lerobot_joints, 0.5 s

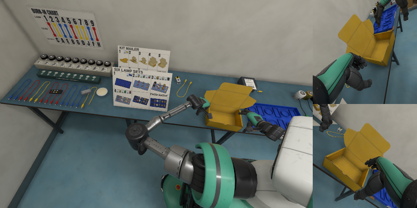R joints 28 54 -46 141 14 -80 60, 409 -127 977, 22 2 -98, 97 10 22, 96, tips 15 -11 123, 21 104 125, 4 105 125, -12 104 122, -27 100 104. L joints 51 63 -57 122 65 -53 9, 447 127 976, 6 -6 -100, -70 71 -9, 45, tips 15 -16 124, 21 -77 126, 4 -77 125, -12 -78 122, -28 -80 109. Torso joints 314. Base. Camera -83 385 1746, 58 4 -82, 13 -99 5
{"right_j1.pos": 27.9, "right_j2.pos": 54.2, "right_j3.pos": -45.8, "right_j4.pos": 141.2, "right_j5.pos": 14.1, "right_j6.pos": -80.0, "right_j7.pos": 60.0, "right_grip.pos": 100, "right_thumb_x.pos": 15.2, "right_thumb_y.pos": -10.7, "right_thumb_z.pos": 123.0, "right_index_x.pos": 21.4, "right_index_y.pos": 104.0, "right_index_z.pos": 124.7, "right_middle_x.pos": 4.1, "right_middle_y.pos": 105.2, "right_middle_z.pos": 125.3, "right_ring_x.pos": -12.5, "right_ring_y.pos": 104.1, "right_ring_z.pos": 122.0, "right_little_x.pos": -27.2, "right_little_y.pos": 100.4, "right_little_z.pos": 104.4, "left_j1.pos": 51.4, "left_j2.pos": 62.6, "left_j3.pos": -57.1, "left_j4.pos": 121.9, "left_j5.pos": 65.4, "left_j6.pos": -53.1, "left_j7.pos": 9.3, "left_grip.pos": 47, "left_thumb_x.pos": 14.8, "left_thumb_y.pos": -16.4, "left_thumb_z.pos": 124.2, "left_index_x.pos": 20.6, "left_index_y.pos": -76.9, "left_index_z.pos": 125.7, "left_middle_x.pos": 3.9, "left_middle_y.pos": -76.9, "left_middle_z.pos": 125.2, "left_ring_x.pos": -12.2, "left_ring_y.pos": -77.6, "left_ring_z.pos": 121.5, "left_little_x.pos": -27.8, "left_little_y.pos": -79.7, "left_little_z.pos": 109.3, "t1.pos": 314.0, "forward.pos": 0.0, "left.pos": 0.0, "turn_left.pos": 0.0}

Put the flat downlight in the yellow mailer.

{"right_j1.pos": 27.9, "right_j2.pos": 56.3, "right_j3.pos": -43.7, "right_j4.pos": 139.0, "right_j5.pos": 18.7, "right_j6.pos": -77.5, "right_j7.pos": 58.4, "right_grip.pos": 100, "right_thumb_x.pos": 15.2, "right_thumb_y.pos": -11.7, "right_thumb_z.pos": 122.6, "right_index_x.pos": 21.3, "right_index_y.pos": 105.2, "right_index_z.pos": 124.7, "right_middle_x.pos": 4.2, "right_middle_y.pos": 105.9, "right_middle_z.pos": 125.1, "right_ring_x.pos": -12.5, "right_ring_y.pos": 106.7, "right_ring_z.pos": 121.1, "right_little_x.pos": -27.9, "right_little_y.pos": 103.7, "right_little_z.pos": 102.5, "left_j1.pos": 46.5, "left_j2.pos": 67.8, "left_j3.pos": -54.9, "left_j4.pos": 131.2, "left_j5.pos": 46.1, "left_j6.pos": -58.7, "left_j7.pos": 39.5, "left_grip.pos": 47, "left_thumb_x.pos": 15.0, "left_thumb_y.pos": -17.3, "left_thumb_z.pos": 124.7, "left_index_x.pos": 20.6, "left_index_y.pos": -76.8, "left_index_z.pos": 125.7, "left_middle_x.pos": 4.0, "left_middle_y.pos": -76.8, "left_middle_z.pos": 125.6, "left_ring_x.pos": -12.1, "left_ring_y.pos": -77.2, "left_ring_z.pos": 121.4, "left_little_x.pos": -27.9, "left_little_y.pos": -79.8, "left_little_z.pos": 109.3, "t1.pos": 314.0, "forward.pos": 0.1, "left.pos": 0.0, "turn_left.pos": 0.0}
